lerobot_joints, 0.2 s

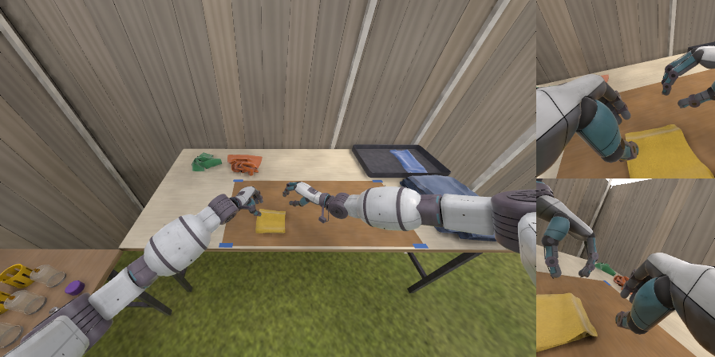R joints 78 48 -111 90 73 20 9, 714 -106 883, 34 53 -78, 60 52 61, 29, tips 22 33 154, 30 83 155, 6 83 154. L joints 31 34 -44 107 18 -49 59, 668 44 883, 18 -43 -89, -98 1 -20, 45, tips 21 -18 153, 30 -83 154, 6 -83 154. Torso joints 563. Base. Head 0 42. Camera 119 0 1550, 74 0 -67, 0 -100 0
{"right_j1.pos": 78.0, "right_j2.pos": 48.1, "right_j3.pos": -110.8, "right_j4.pos": 89.7, "right_j5.pos": 73.2, "right_j6.pos": 20.4, "right_j7.pos": 9.2, "right_grip.pos": 25, "right_thumb_x.pos": 21.5, "right_thumb_y.pos": 33.2, "right_thumb_z.pos": 153.5, "right_index_x.pos": 29.8, "right_index_y.pos": 83.0, "right_index_z.pos": 154.7, "right_middle_x.pos": 5.8, "right_middle_y.pos": 82.9, "right_middle_z.pos": 154.3, "left_j1.pos": 31.2, "left_j2.pos": 33.9, "left_j3.pos": -43.6, "left_j4.pos": 106.9, "left_j5.pos": 18.0, "left_j6.pos": -48.7, "left_j7.pos": 58.7, "left_grip.pos": 38, "left_thumb_x.pos": 21.2, "left_thumb_y.pos": -17.7, "left_thumb_z.pos": 153.2, "left_index_x.pos": 29.7, "left_index_y.pos": -83.2, "left_index_z.pos": 154.3, "left_middle_x.pos": 5.9, "left_middle_y.pos": -83.5, "left_middle_z.pos": 154.3, "t1.pos": 562.8, "forward.pos": 0.0, "left.pos": 0.0, "turn_left.pos": 0.0, "pan.pos": -0.1, "tilt.pos": 42.0}

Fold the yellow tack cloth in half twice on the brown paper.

{"right_j1.pos": 73.1, "right_j2.pos": 49.9, "right_j3.pos": -102.6, "right_j4.pos": 92.9, "right_j5.pos": 85.9, "right_j6.pos": 13.6, "right_j7.pos": -4.9, "right_grip.pos": 25, "right_thumb_x.pos": 21.6, "right_thumb_y.pos": 33.0, "right_thumb_z.pos": 153.5, "right_index_x.pos": 29.8, "right_index_y.pos": 82.8, "right_index_z.pos": 154.7, "right_middle_x.pos": 5.9, "right_middle_y.pos": 82.8, "right_middle_z.pos": 154.3, "left_j1.pos": 30.2, "left_j2.pos": 33.6, "left_j3.pos": -43.1, "left_j4.pos": 107.2, "left_j5.pos": 16.1, "left_j6.pos": -48.1, "left_j7.pos": 59.4, "left_grip.pos": 29, "left_thumb_x.pos": 21.3, "left_thumb_y.pos": -29.2, "left_thumb_z.pos": 153.2, "left_index_x.pos": 29.8, "left_index_y.pos": -82.8, "left_index_z.pos": 154.3, "left_middle_x.pos": 5.9, "left_middle_y.pos": -83.1, "left_middle_z.pos": 154.3, "t1.pos": 562.8, "forward.pos": -0.1, "left.pos": 0.0, "turn_left.pos": 0.0, "pan.pos": -0.1, "tilt.pos": 41.9}
